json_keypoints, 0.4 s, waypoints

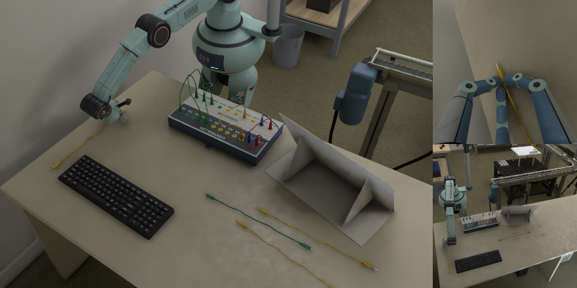R 501 -184 10, -60 -29 -75, 67 32 -67, 13, tips 0 -16 146, 13 -1 143, -14 -1 144. Base. Camera 1336 882 1147, -58 -39 -71, -56 83 0
{"arm": {"points": [573.1, -149.5, 99.2, 489.9, -189.2, 20.7, 511.9, -178.7, -1.1], "thumb": [0.0, -16.5, 146.5], "index": [13.1, -0.8, 143.3], "middle": [-13.5, -1.1, 143.6]}, "base": [0.0, 0.0, 0.000]}

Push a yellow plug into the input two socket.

{"arm": {"points": [569.6, -151.2, 91.0, 483.8, -191.8, 15.0, 510.3, -178.9, -11.5], "thumb": [0.0, -16.0, 147.2], "index": [7.5, 8.3, 144.6], "middle": [-8.6, 7.0, 144.4]}, "base": [-0.1, 0.0, 0.000]}
